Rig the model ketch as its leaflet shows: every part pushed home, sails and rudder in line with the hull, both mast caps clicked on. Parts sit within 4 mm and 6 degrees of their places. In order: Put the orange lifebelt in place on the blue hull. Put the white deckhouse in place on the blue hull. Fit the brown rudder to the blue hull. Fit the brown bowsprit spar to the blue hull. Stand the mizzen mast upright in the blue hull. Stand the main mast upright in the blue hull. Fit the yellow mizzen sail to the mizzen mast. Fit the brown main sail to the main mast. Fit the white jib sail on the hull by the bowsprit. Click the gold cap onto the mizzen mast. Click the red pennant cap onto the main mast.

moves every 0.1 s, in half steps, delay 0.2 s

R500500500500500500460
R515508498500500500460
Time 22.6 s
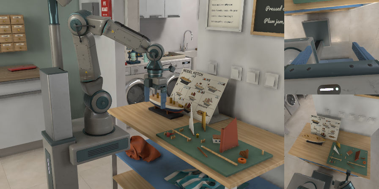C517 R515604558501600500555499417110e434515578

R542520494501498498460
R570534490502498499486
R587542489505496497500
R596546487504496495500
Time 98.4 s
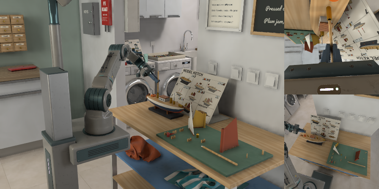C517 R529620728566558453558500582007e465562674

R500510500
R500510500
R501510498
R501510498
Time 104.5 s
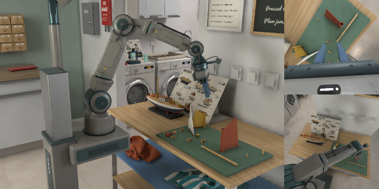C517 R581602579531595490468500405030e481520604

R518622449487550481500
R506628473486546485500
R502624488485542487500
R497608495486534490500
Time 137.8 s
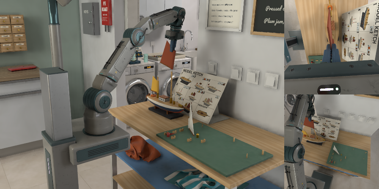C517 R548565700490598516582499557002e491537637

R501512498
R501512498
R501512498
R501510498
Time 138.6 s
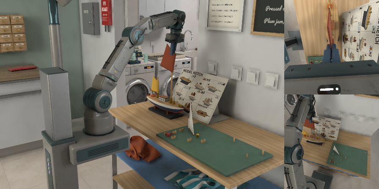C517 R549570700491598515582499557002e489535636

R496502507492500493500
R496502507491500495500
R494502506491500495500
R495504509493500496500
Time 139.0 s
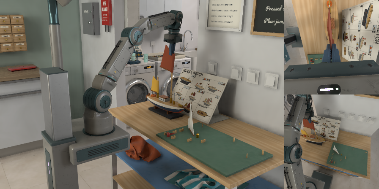C517 R547570702495599510582499557002e488536638

R496504507494500494500
R496504507494500494500
R494504506491500495500
R494504506493500496500
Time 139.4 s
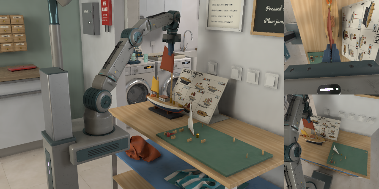C517 R546571703498600504582499557002e487537641

R497508503
R500506500
hold
hold
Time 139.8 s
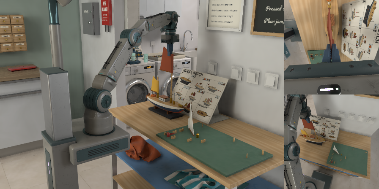C517 R545572704502600500582499557002e486538643

hold
hold
R500524500
R500552500
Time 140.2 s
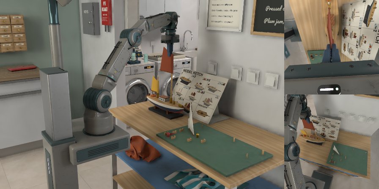C517 R546573704501600500582499557002e486538643

R500578500e480486496
R500590500
R500598500
R500598500
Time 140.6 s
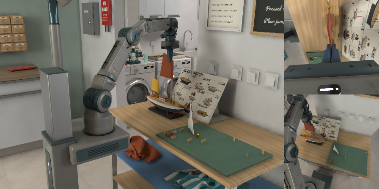C517 R546586704501600500582499557002e483536642

R500588500
R500578500
R500564500
R502552501
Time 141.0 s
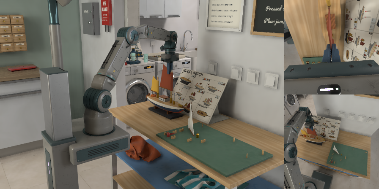C517 R546605704501600500582499557002e482536643

R502538501
R501526498
R501512498
hold
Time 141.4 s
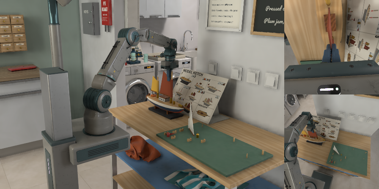C517 R546613704501600500582499557002e483537644

R502508501
hold
hold
R500504500
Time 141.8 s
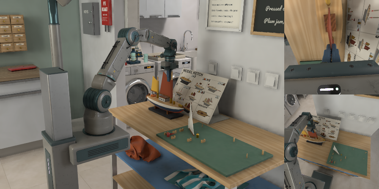C517 R546613704501600500582499557002e483537644

R500502500500500500515
hold
hold
hold
R500494500
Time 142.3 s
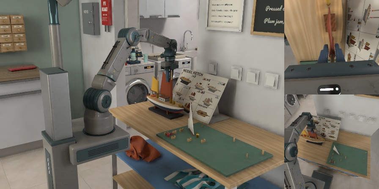C517 R546613704501600500582499557017e483537644

R500470500
R501442498
R501412498
R500402494
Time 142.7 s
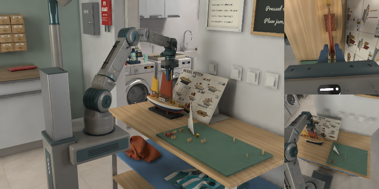C517 R546608704502600500582499557017e483536643

R508408473500506500500
R517426445500510500500
R527468418499516502500
R531508405499518502517e489472459
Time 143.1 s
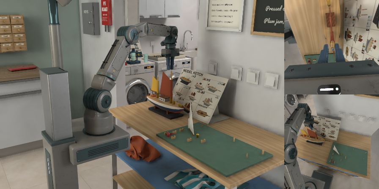C517 R547590699502600500584498554017e482533638

R534538404500520500500
R532548407500520500500
R532554407500520500500
R532556407500522500500
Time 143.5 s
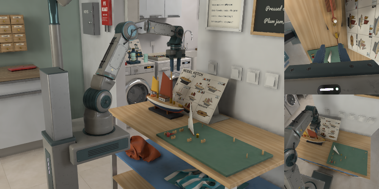C517 R554595680501600500591499542034e480528630

R532556409500522500500
R531554411500522500500
R532556409500522500500
R532556409500522500500
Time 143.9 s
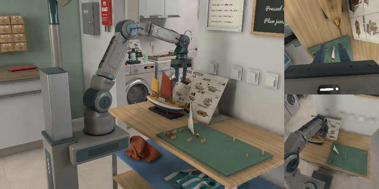C517 R559605664501600500595499530034e481526626

R531554411498520499500
R530554415498518499500
R528548423500514500500
R523542432500510500500
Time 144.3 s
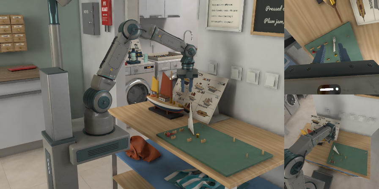C517 R566616646501600500599499516034e485526622

R519534443500508500500
R515526459e513506498
R510514476501502498500
hold
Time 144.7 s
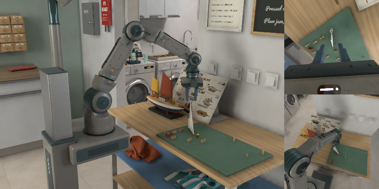C517 R570624632501600500600499508034e490528619

hold
hold
R498524499
R499550498
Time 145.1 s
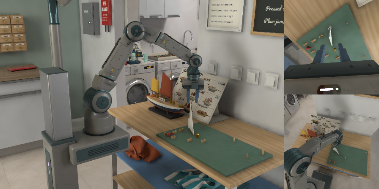C517 R571625630501600500600499508034e491528619

R497570497
R499572498
R497568497
R499558498498500499500
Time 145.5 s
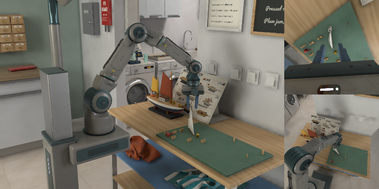C517 R570637630501600500600499508034e495532621

R499544498
R498532499
R498516499
R500506500
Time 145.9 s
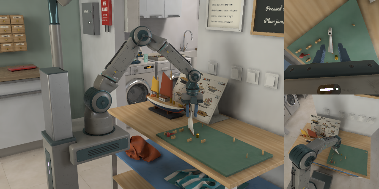C517 R570646629502600499600499508034e498534622

hold
hold
R500498500500500500466
hold
hold
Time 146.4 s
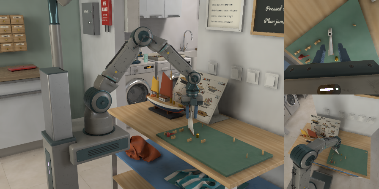C517 R570648629502600499600498508034e499535622

hold
hold
hold
R500472500
R498444506500498500500
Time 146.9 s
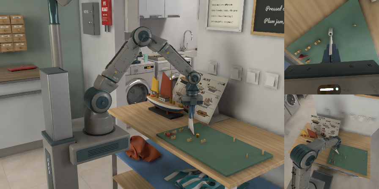C517 R570648629502600499600498508002e499535622

R491426531500492500500
R484430560499486502500e462482514
R481436584499480502500
R476442593499476502500
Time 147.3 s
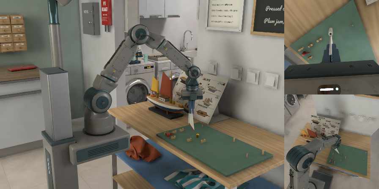C517 R569639631502600499599498510002e495532621

R476444593500472500500
R478446594500468500500
R477446595500466500500
R477446595502468501500
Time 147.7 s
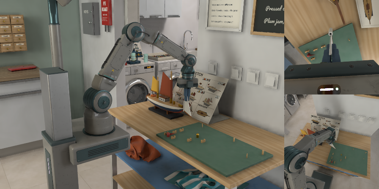C517 R565625652501600499596499529002e488529626

R478446594502470501500
R476448591500474500500
R479454583500478500500
R482464572500484500500
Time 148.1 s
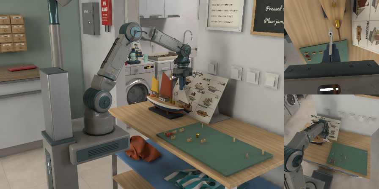C517 R560614671501600500587499549002e486530630

R488480553499490502500
R491494537
R496502520
hold
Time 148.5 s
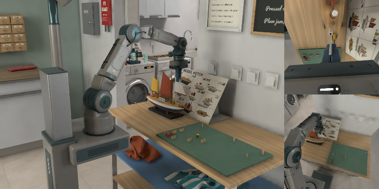C517 R557608685501600499582500558002e486533635

hold
hold
hold
hold
R502500499
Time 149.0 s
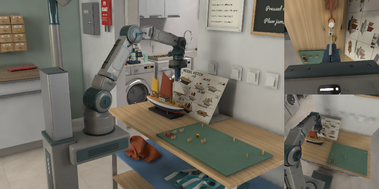C517 R556608686500600499582500558002e486533635

R504502499501500498500
R506502500501502498500
R506504502
R504506501
R502510501
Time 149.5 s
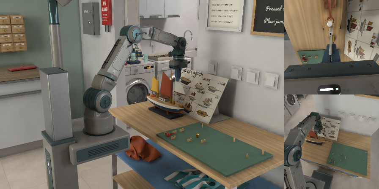C517 R557609686501600499582499557002e487533635

R500512500
R500512500
R502512501
R500510500e496500505
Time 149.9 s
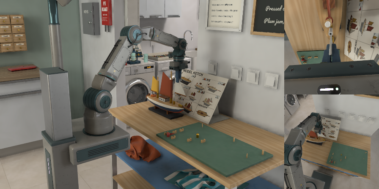C517 R558611687501600499582499557002e487534636

Re494500505
R500502500
hold
hold
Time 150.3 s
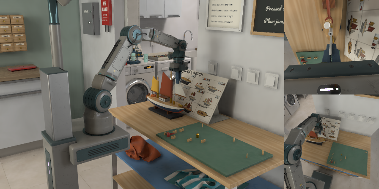C517 R558612687501600499582499557002e487534636

R501500498
hold
R501500498
R501500498501500498500
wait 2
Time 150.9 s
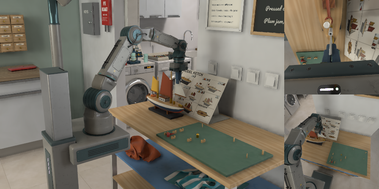C517 R558612687501600500582499557002e487534636

hold
R501522498
R501544498
R502554499
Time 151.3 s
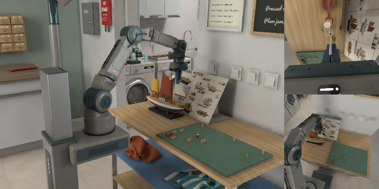C517 R558613686502600500582498557002e487534636

R502548501
R502536499
R501526498
hold
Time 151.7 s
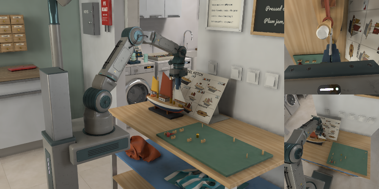C517 R558623686502600500582499557002e489536638

hold
hold
R502502499
R502500499500500500515
hold
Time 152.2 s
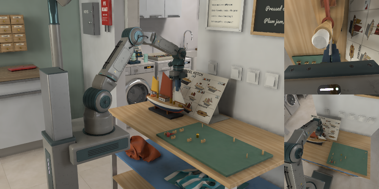C517 R558624686502600500582498557002e489536638

hold
R498498501
R498494501
R500468500
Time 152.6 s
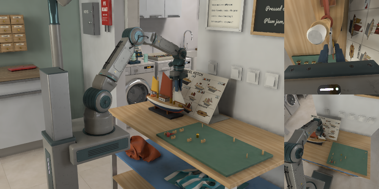C517 R558624686502600500582498557017e489536638

R501440496
R504428480
R507444458
R517486430
